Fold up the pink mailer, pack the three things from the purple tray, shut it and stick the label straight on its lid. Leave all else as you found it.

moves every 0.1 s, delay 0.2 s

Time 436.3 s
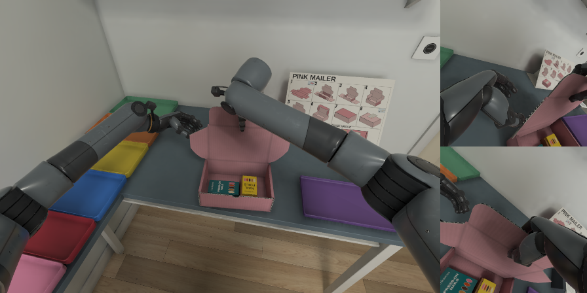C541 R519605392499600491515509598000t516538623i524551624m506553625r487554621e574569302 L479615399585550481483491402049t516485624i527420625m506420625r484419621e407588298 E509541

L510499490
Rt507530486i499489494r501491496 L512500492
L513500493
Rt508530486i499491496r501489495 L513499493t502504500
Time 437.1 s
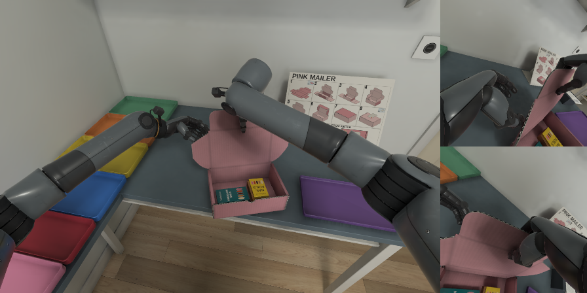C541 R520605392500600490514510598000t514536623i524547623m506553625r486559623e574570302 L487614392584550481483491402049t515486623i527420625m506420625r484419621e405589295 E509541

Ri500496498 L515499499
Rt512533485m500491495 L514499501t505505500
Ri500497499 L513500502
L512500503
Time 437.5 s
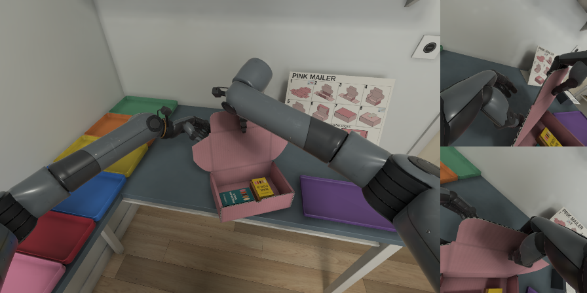C541 R520605392500600490514510599000t513535623i523546622m506553625r486560623e574569302 L493614392584550481483491402049t516485623i527420625m506420625r484419621e406588297 E509541

Rt513533485i500498499 L512499503t504505501
L511499503
Rr501485493
Rt514533485
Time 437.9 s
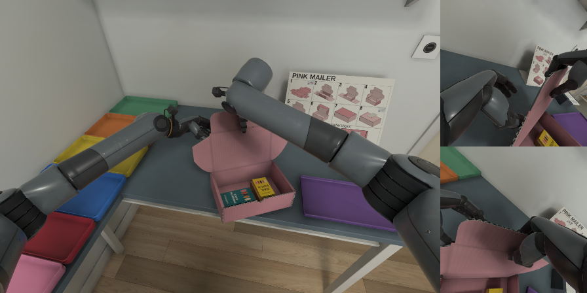C541 R520605392500599490514510599000t513535623i523546622m506553625r486561623e574569302 L497614393585550480482491402051t517488623i527420625m506420625r484419621e409588299 E509541

hold
Rr501486493
Ri500499500 L502499500t503503500
R499499501t515534485 L500500505
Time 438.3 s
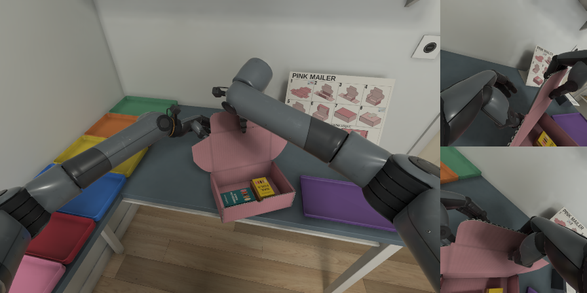C541 R520605392500599490514510599000t513535623i523546622m506553625r486561622e574569302 L498614394585550480482491402051t517487624i527420625m506420625r484419621e410588299 E509541

R499498500t515534484r501487494 L497500510t502503500
R499497500i500498499 L495500513
R499497500i500497498m500490494 L493501515
Rt513532485i500495498 L491500516
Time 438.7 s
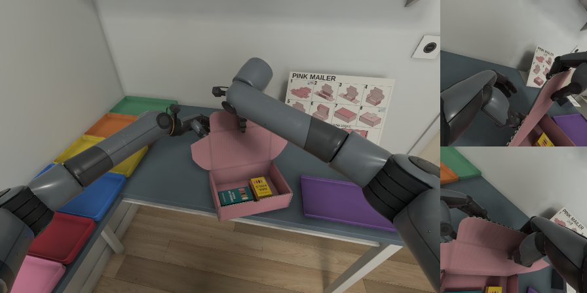C541 R520605391499600490514510599000t515536623i524548623m506553625r486560622e574569302 L496614396585549480482491402051t519487624i527420625m506420625r484419621e412588301 E509541

R500497501t512531485 L488500517t499502499
Ri499493497 L487500518t498502499
R501498501500502499500 L486500518
R501498501500503499500t509529486i499490496m500490495r500494497 L485500516t498501500
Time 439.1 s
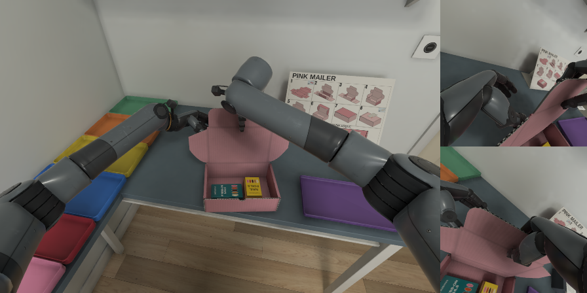C541 R519604391499600490515510598000t518538623i524551624m506553624r487555620e574569302 L492614403585550480483491402051t519487624i527420625m506420625r484419621e416587304 E509541

R500498501 L483500515t498501500
R500498501500502500500t507528486i499488495r500497499 L481499513501501501500t498500500
R500498502 L479500511
R501499503500502500500 L479499509501502501500t500499500
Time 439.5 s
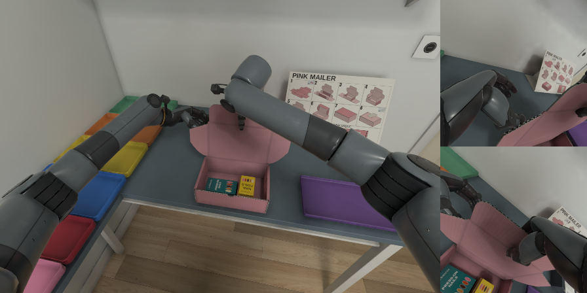C541 R519604392499600490517510598000t520539623i524553625m506553624r487552618e573569302 L485615410585550480483491402052t517488623i527420625m506420625r484419621e421585308 E509541

R501499502 L479499508501503502500t500498500
R501499502 L481499506502503502500t501498500
R500499501500501499500t505528486i499486494m500490495 L483499503502503502500
R500499501500502499500 L486499500502504503500
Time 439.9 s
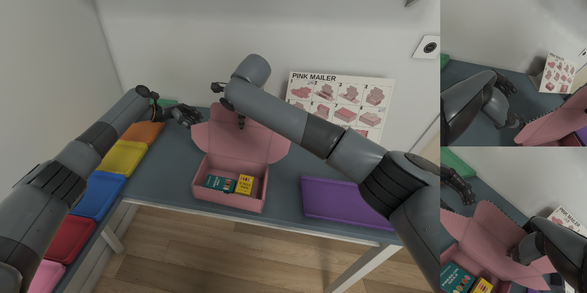C541 R520603393498600490519510598000t520539623i524553625m506552624r487551618e572568302 L476614414583552478479492403051t516487623i527420625m506420625r484419621e426581312 E509541

R500499501500502500500 L487499497502505504500
R500499501 L489499494502506504500
R500499501500501500500 L490499492503506504500
L491499491503505504500
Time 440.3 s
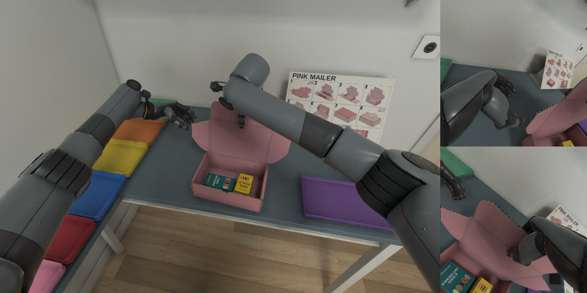C541 R520603394498600491521510597000t519539623i524553625m506552624r487551618e571568303 L470614414579556474473494404050t517487623i527420625m506420625r484419621e428577314 E509541

R501499500500501499500 L492499490502504503500
Rt505528486i499486493m500490494r500500501 L495500493501502502500
R500499500
hold
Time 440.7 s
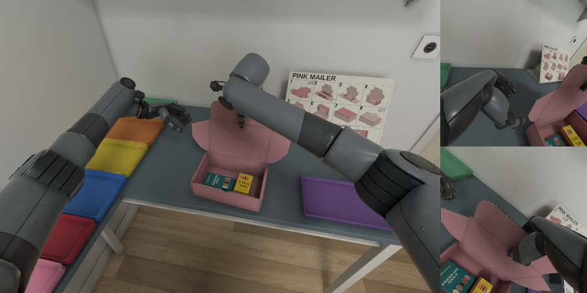C541 R520603394499600491523509597000t519539623i524553625m506552624r487551618e571568303 L466614410574561471467496406050t517487623i527420625m506420625r484419621e423578312 E509541

Rt504528486i499486494r500498499
L500499499500501500500
L497499494501504502500
R500499500500499500500 L495499489502507504500
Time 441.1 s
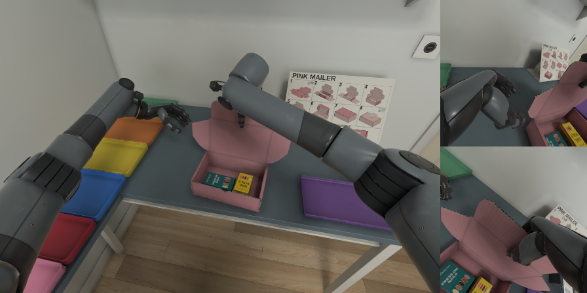C541 R520603394499600491523509597000t519539623i524553624m506552624r487551619e571568303 L466615410573562471466496406050t517487623i527420625m506420625r484419621e423578312 E509541

R500499500500498500500 L493500487503509505500
R500499499500497500500 L493499486504510505500
R500500499499497500500 L493499486504511506500
R500500500499497500500t503527486i499485493r500499500 L493500486503511506500e495493500
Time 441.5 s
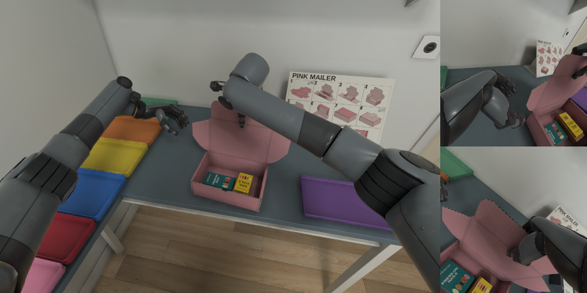C541 R520603394499600491520509597000t519539623i524553625m506552624r487551619e571568303 L463615405566567466456497410050t517486623i527420625m506420625r484419621e420578311 E509541

R499499500500497501500 L494500487503512506500
R499499499500497500500 L494500487504512506500
R500500499500497500500 L495500487504512506500
R500500499500497500500 L495500486504512507500
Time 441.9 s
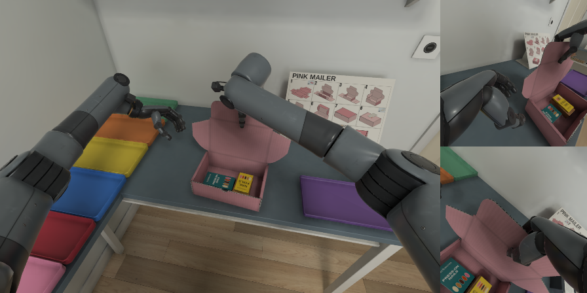C541 R520603394499600490516510598000t519540623i524553625m506552624r487550619e572568303 L460615399553574459442497419050t517486623i527420625m506420625r484419621e419576310 E509541

R500500499500497500500 L497500486505513507500
R501499499500497500500 L498502486506513506500
R501500499500497500500 L500502486507513505500
R500501499500497500500 L502502484507513505500
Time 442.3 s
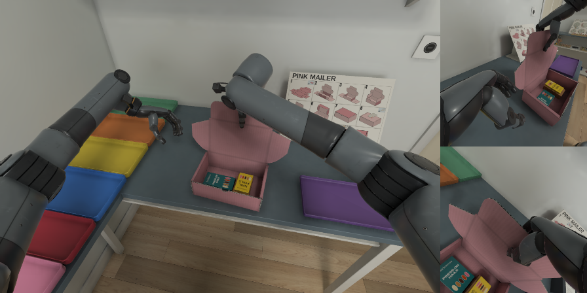C541 R520604394500600490511510599000t519540622i524554625m506552624r487550619e573568302 L458615393537582457428496431050t517486623i527420625m506420625r484419621e416576309 E509541

R500502499t502527487i499484493 L505502483507514506500
R500503499e502498500 L506503483507514506500
R500502499 L508503483507513505500
L509504484507513505500
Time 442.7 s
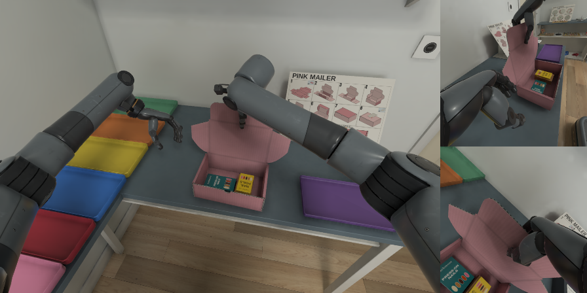C541 R520604394500600491508509599000t518540622i524554625m506552624r487550619e574568302 L459617386521589461415497447050t517486623i527420625m506420625r484419621e412577306 E509541

R501502499 L510504485508513505500
L512505487507513505500
L514504489507513505500
L515505492507513504500e501499501
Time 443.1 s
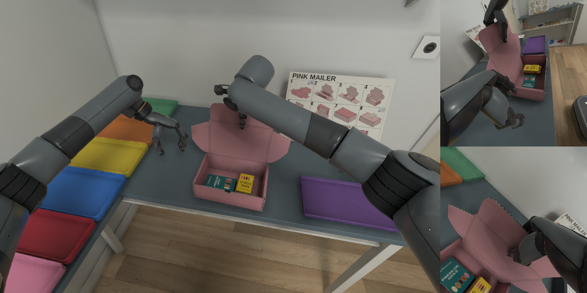C541 R520604394500600491508509599000t518540623i524554625m506552624r487550619e574568302 L462619380506595469407495464050t517486623i527420625m506420625r484419621e409579304 E509541

L515506493507513503500
Rt501526487m500491495 L515505494507513502500
L516506494507513501500
L517507494507512501500
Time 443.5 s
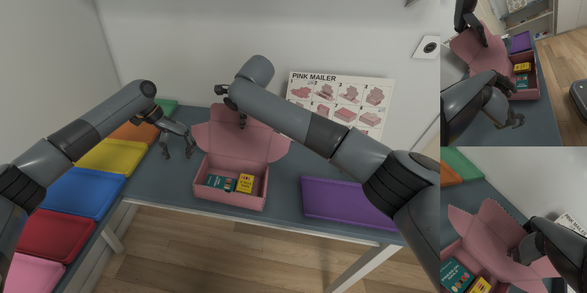C541 R520604394500600491508509599000t518540623i524554625m506552624r487550619e574568302 L468621376496598479402492483050t517486623i527420625m506420625r484419621e410579305 E509541

L517507494506512501500
L516507494506511501500
L517508494506510501500
L518510494505510500500
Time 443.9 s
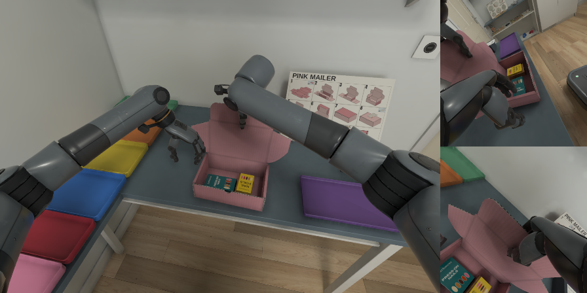C541 R520604394500600491508509599000t518540622i524554625m506552624r487550619e574568302 L475624374491599491400491501050t517486623i527420625m506420625r484419621e412581305 E509541

L519512494505509500500
L518513496504507500500
L512508498502504500500
hold
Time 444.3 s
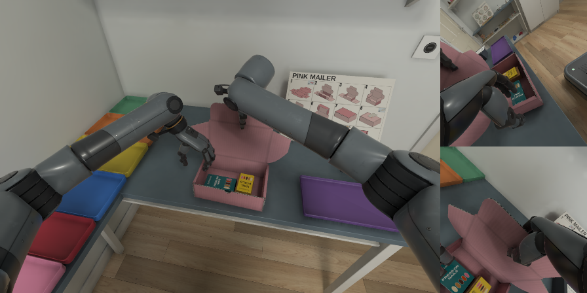C541 R520604394500600491508509599000t518540622i524554625m506552624r487550619e574568302 L483629372490599500402490514050t517486623i527420625m506420625r484419621e416584306 E509541

hold
hold
Rt500526488i499483493 L497504504500502499500t500494500i499506500m500506500r501506500
L495509508500505500500i499507500m500507500r501507500
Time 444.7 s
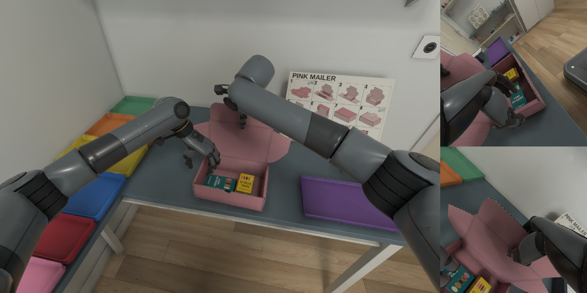C541 R520604394500600491508509599000t518540622i524554625m506552624r487550619e574568302 L485631372490599501402490516050t517486623i527420625m506420625r484419621e416584306 E509541

L496512509500506500500t500492500i500504500m500502500
L498514507500505500500t500500501i500502500m500501500r500502500
L499516504500503500500t500497500i500504500m500505500r500504500
L499517501t500497500m500505500
